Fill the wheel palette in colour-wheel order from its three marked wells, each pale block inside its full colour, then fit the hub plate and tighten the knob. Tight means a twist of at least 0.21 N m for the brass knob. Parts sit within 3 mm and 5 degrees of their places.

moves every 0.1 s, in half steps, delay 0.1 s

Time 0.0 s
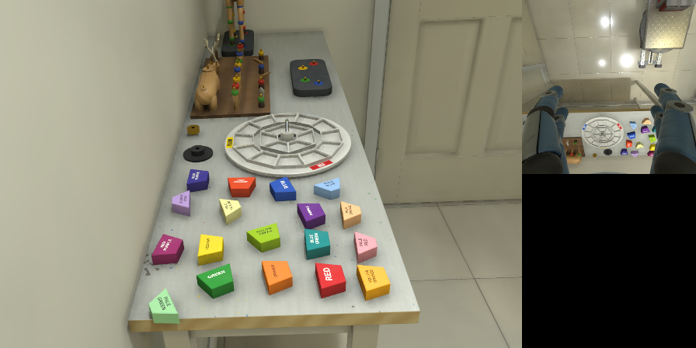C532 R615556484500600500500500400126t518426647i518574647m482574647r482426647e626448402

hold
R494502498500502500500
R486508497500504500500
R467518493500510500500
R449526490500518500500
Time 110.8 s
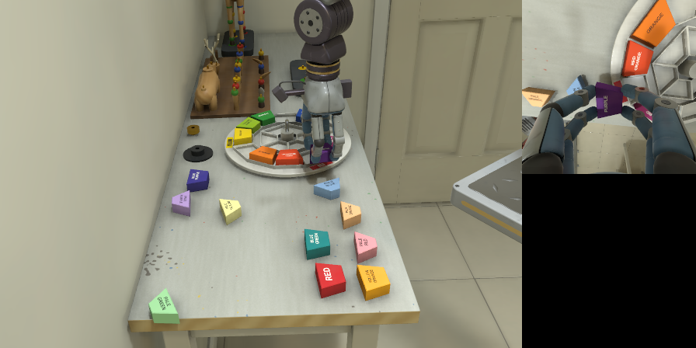C532 R524622465500600500477500597033t518476646i518525646m482525646r482476646e550471443

R509498531502460500500
R509500531502460500500
R509500531500460500500
R509500531500462500500
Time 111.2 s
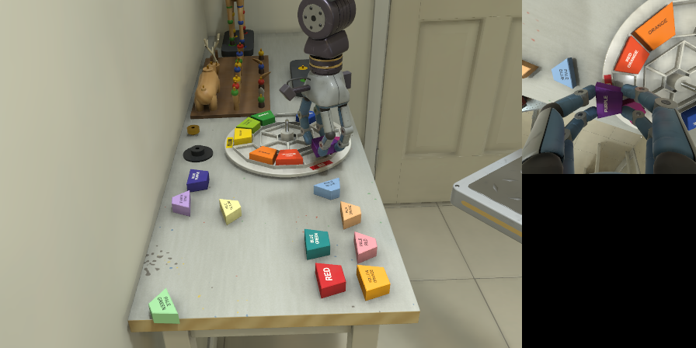C532 R526622472500600500450500587033t518476646i518525646m482525646r482476646e552472447

R509498531500462500500
R509500531500460500500
R509500531500460500500t500506499i500491498r500508498
R509500531500462500500
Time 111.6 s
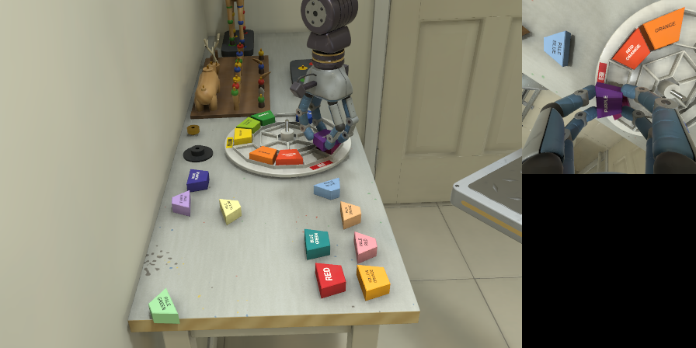C532 R528622478500600500428500569033t518476646i518525646m482525646r482475646e555473451

R507500532500462500500
R507500534500460500500t500506498i500492498m500493498
R509500533500460500500t500504498i500494498m500494498r500506498
R509500533500462500500t500504499i500495499m500495499r500505499
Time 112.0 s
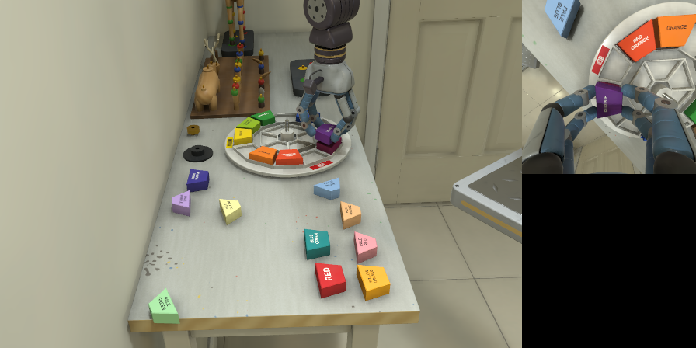C532 R529622485500600500411500546034t518476647i518526646m482525646r482475646e557474454

R509500531500462500500
R509498531502460500500t500507498i500490497m500490497r500510497
R509498533502460500500t500508498i500488497m500489497r500511497
R509498531500462500500t500507498i500489497m500490497r500510497
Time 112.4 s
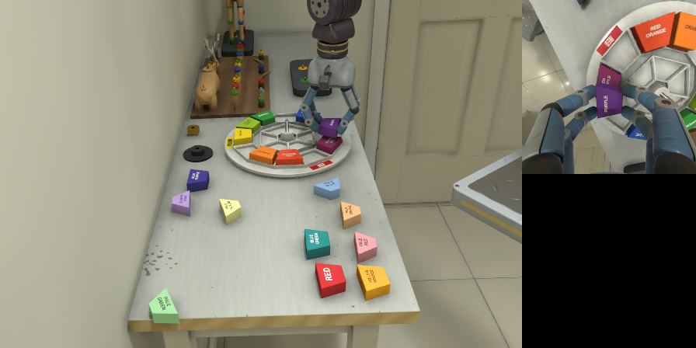C532 R531622492500600501402500519033t518476647i518525646m482525646r482476646e559475457

R508500527500468500500i500490498m500491498r500509498
R506504522500474500500t500506498i500491498r500508498
R503512514500482500500m500492498
R501518508500490500500i500492498
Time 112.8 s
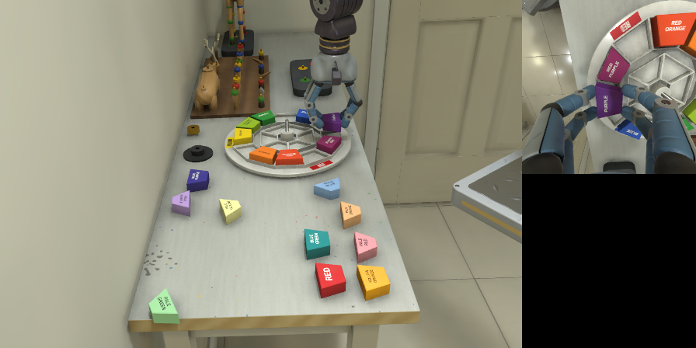C532 R532623497500600500400500500033t518476646i518526646m482525646r482475646e560477460

R500520504
R500518502i500491498m500491498r500509498
Rt500507498i500490497
R502504500
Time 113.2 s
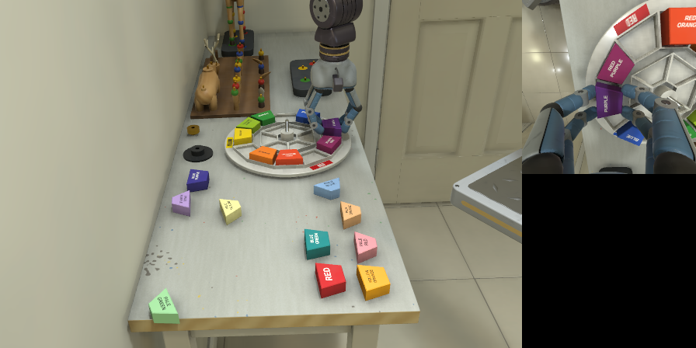C532 R532626497500600500400500498033t518476646i518526646m482525646r482475646e559480462

hold
Ri500491498
R500502500
hold
hold
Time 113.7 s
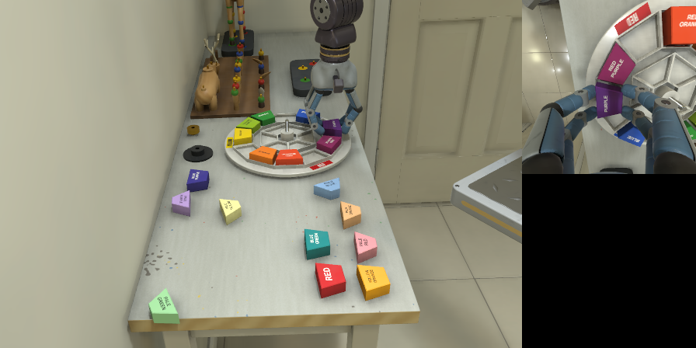C532 R533627497500600500400500498033t518476646i518526646m482525646r482475646e559480462

hold
R500502500t500506499m500492498r500508498
R500504500
R500508500i500492498
R500510500t500505498m500493498r500507498
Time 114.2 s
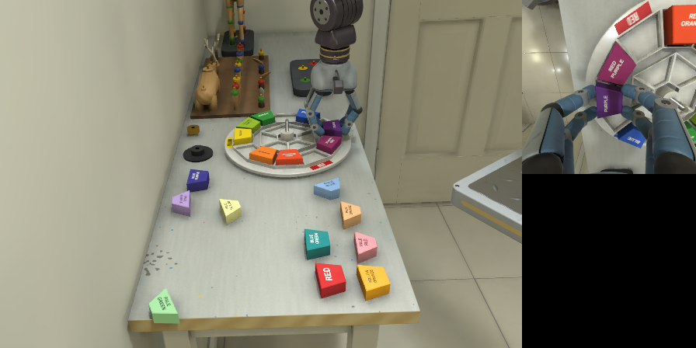C532 R532627497500600500400500498033t518476647i518526646m482525646r482475646e559481462

R500510500t500504499i500494499m500494499r500505499
R500508500t500503499i500495499m500496499r500504499
Rt500504499i500494499m500495499r500505499
R500502500
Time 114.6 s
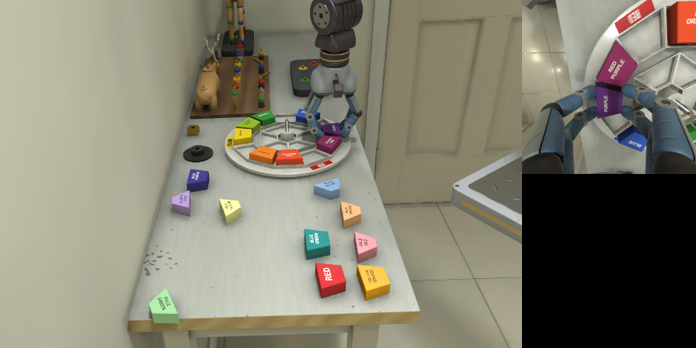C532 R532629497500600500400500498034t518476647i518526646m482525646r482475646e559482463

Rm500494498r500506498
hold
hold
Rt500502499i500497499m500497499r500503499
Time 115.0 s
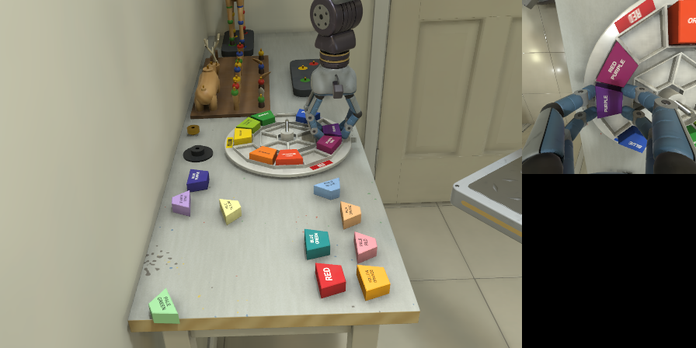C532 R532629497500600500400500498034t518476647i518526646m482525646r482475646e559482463

Rt500499500i500499500m500500501r500500501
Ri500501500m500501500r500499500
hold
Rt500499500i500501500m500501500r500499500
Ri500502500m500501500r500499500
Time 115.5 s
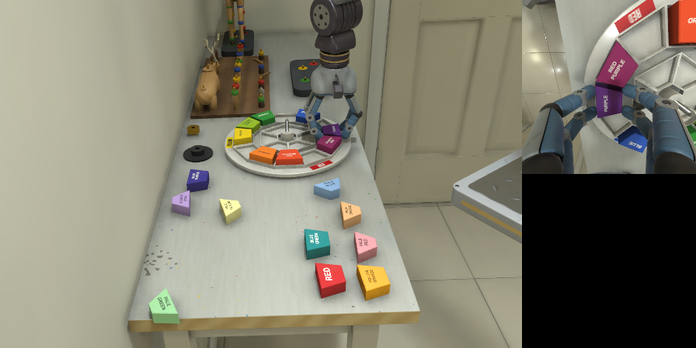C532 R532629497500600500400500498037t518474647i518527647m482527646r482474646e559482463

Rt500495500i500505500m500505500r500495500
Rt500494500i500505500m500505500
Ri500503500r500496500
hold
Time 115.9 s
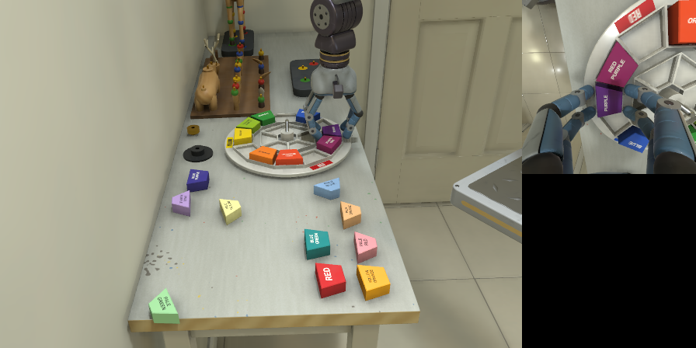C532 R532629497500600500400500498047t518469647i518531647m482531646r482470646e559482463

hold
hold
R500488500t500497500i500503500m500503500r500496500
R500476498t500494500i500507500m500507500r500493500
R499464490t500491500i500510500m500510500r500490500
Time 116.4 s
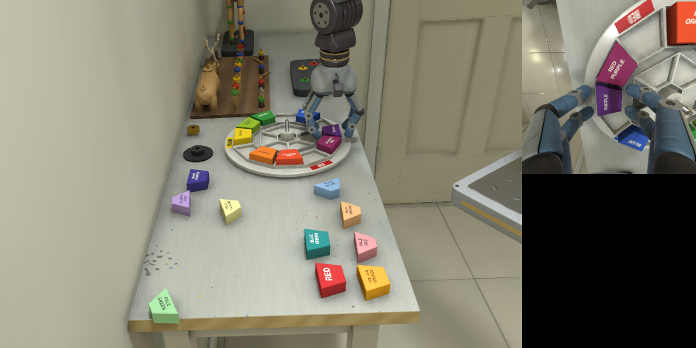C532 R532627497500600500400500498053t518465647i518534647m482534646r482466646e559480462

R496462480500498500500t500492500i500509500r500491500
R495474458m500505500
R493490436
R489498417i500501500r500499500
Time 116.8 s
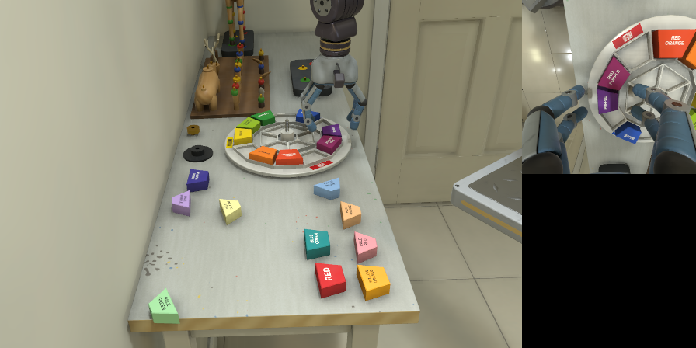C532 R532622489500600501400500498069t518457647i518543647m482542646r482457646e559474456

R486498405500498500500
R483500397
R481502393500498500500
R481502391
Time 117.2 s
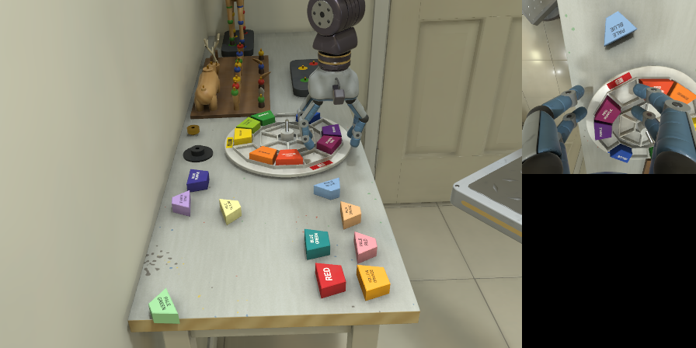C532 R528622468500600501400500496070t518457647i518543647m482542646r482457646e553470446

R481500391498498500500
R483500393498498500500
R483500395
R485500395500498500500
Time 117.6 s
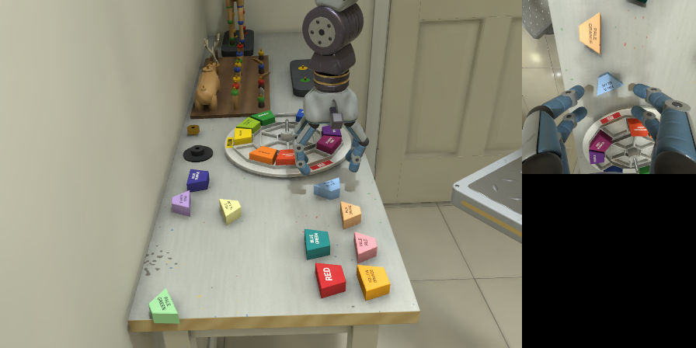C532 R525622446500600501400500495070t518457647i518543647m482542646r482457646e546468433

R485500395
R485504397498498500500
R485504397498498500500
R485504395
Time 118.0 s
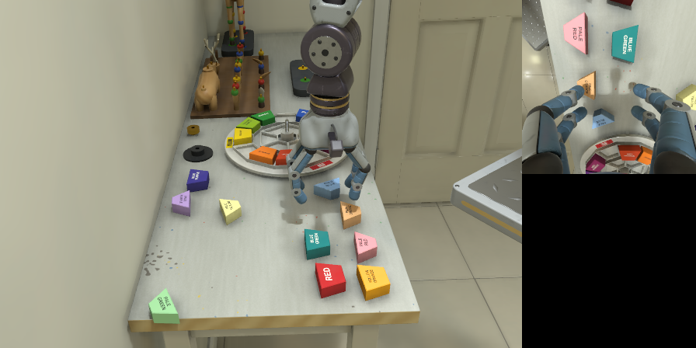C532 R522622424500600501400500494070t518457647i518543647m482542646r482457646e539467418

R483500395500498500500
R481500395500496500500
R483500397
R486500407498498500500
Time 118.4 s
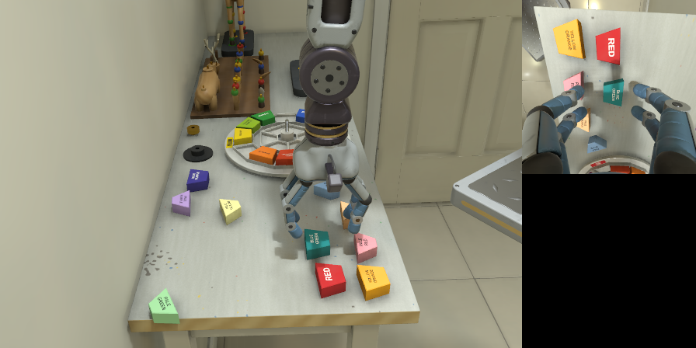C532 R518622402500600501400500492070t518457647i518543647m482542646r482457646e535466400

R489502421
R493510442
R495518462
R497522482
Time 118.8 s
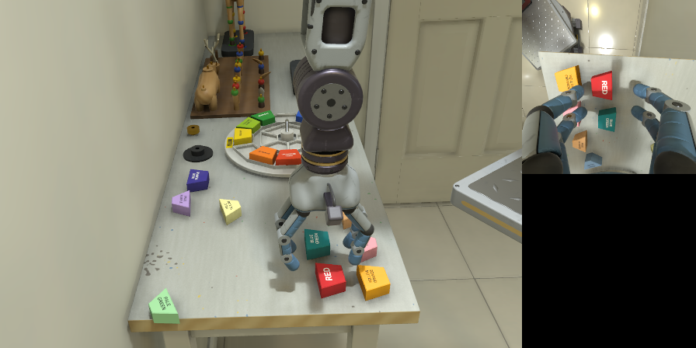C532 R517624390500600500400500492070t518457647i518543647m482542646r482457646e533468390

R497520492
R498514500
R498506500
R500502500
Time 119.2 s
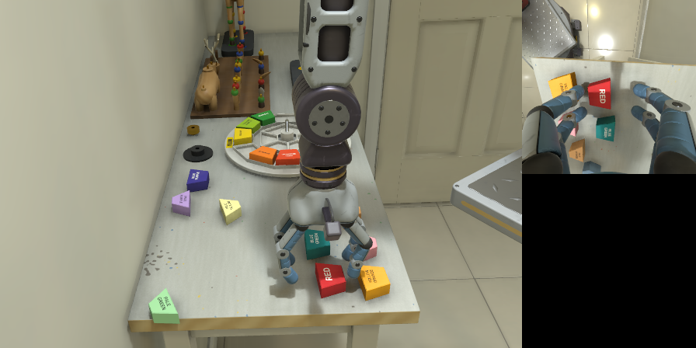C532 R516627389500600500400500492070t518457647i518543647m482542646r482457646e531471389

R500502500
hold
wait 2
R500504500
R502508500
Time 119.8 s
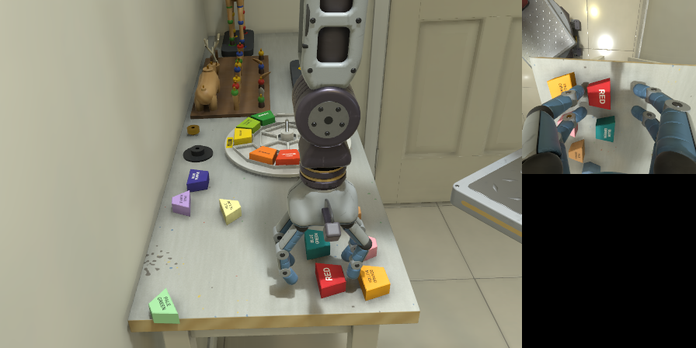C532 R516627389500600500400500492070t518457647i518543647m482542646r482457646e531471389

R502512500
R502516500
R500518500
R500518500
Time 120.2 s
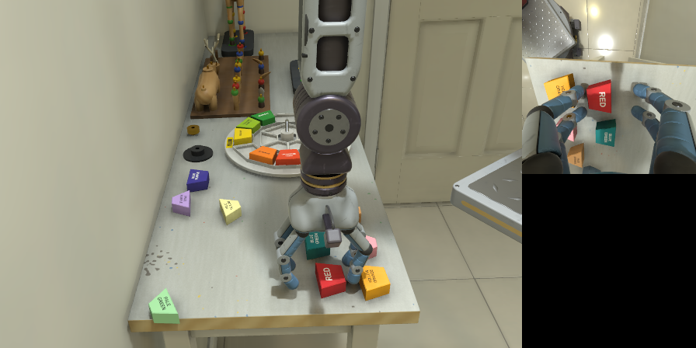C532 R516631389500600500400500492070t518457647i518543647m482542646r482457646e528474389

R500514500
R500510500
hold
R500502500
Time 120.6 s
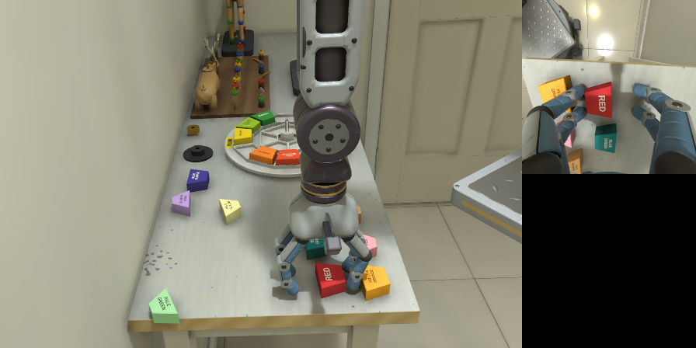C532 R517633389500600500400500492070t518457647i518543647m482542646r482457646e527476389

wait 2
Rt500503500i500496500m500496500r500504500
Rt500507500i500493500m500493500r500507500
Rt500510500i500490500m500490500r500510500
Rt500511500i500489500m500489500r500511500
Rt500511500i500488500m500488500r500512500
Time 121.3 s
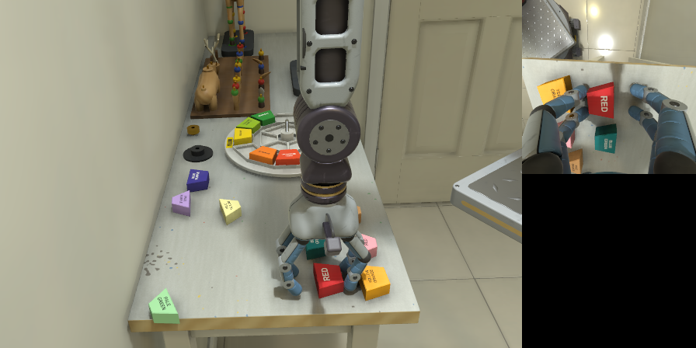C532 R517633389500600500400500492054t518465647i518535647m482535646r482464646e527476389

Rt500503500i500497500m500497500r500503500
Rt500507498i500491498m500491498r500509498
Rt500503500i500498500m500498500r500502500
Rt500501500i500499500m500499500r500501500
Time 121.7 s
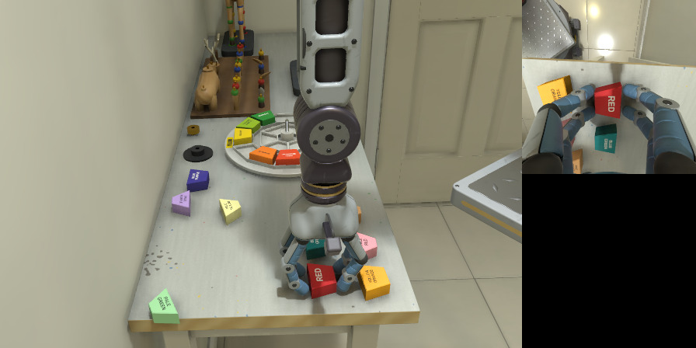C532 R517633389500600500400500492036t518474646i518526646m482525646r482473646e527476389

Rt500503499i500495499m500496499r500505499
Rt500507497i500489497m500490497r500510497
Rt500509498i500487497m500488497r500512497
Rt500508498
Ri500489497
hold
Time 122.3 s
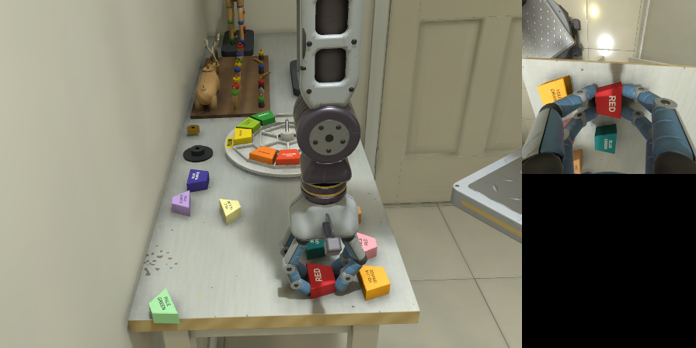C532 R517633389500600500400500492033t518475646i518525646m482524646r482475646e527476389

R502496500
R502488500
R500474500
R498458502500498498500
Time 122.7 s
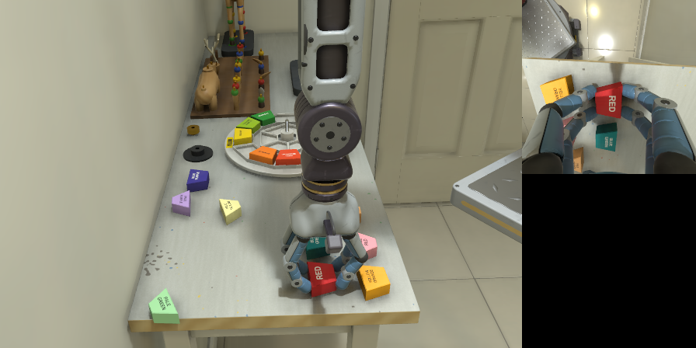C532 R517630389500600500400500492033t518475646i518525646m482524646r482475646e529474389

R501452508500494498500
R501458516500490500500
R500474528500482500500
R499490542500472500500
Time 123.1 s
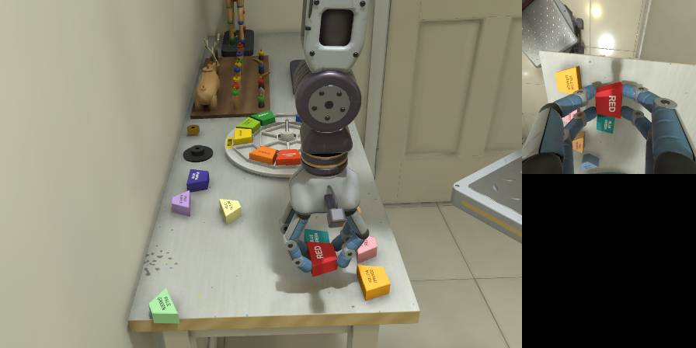C532 R517622392500600500401500484033t518475646i518525646m482524646r482475646e535467392

R500498552500466500500
R503502556500462500500
R503502558500460500500
R503502558500460500500
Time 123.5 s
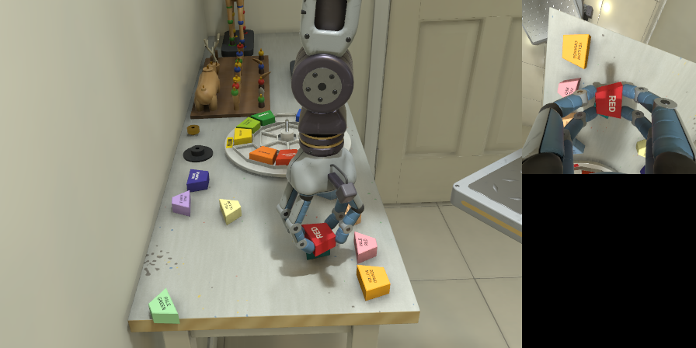C532 R517622403500600500409500459033t518475646i518525646m482524646r482475646e535467401

R505498558502462500500
R507498558502462500500
R505498558500460500500
R503500560500460500500
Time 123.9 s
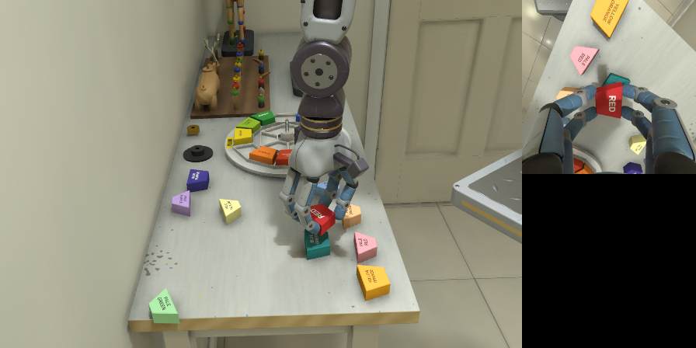C532 R518622415500600500424500435033t518475646i518525646m482524646r482475646e537467410

R501500560500462500500
R501500560500462500500
R501500558502460500500
R503500558502460500500
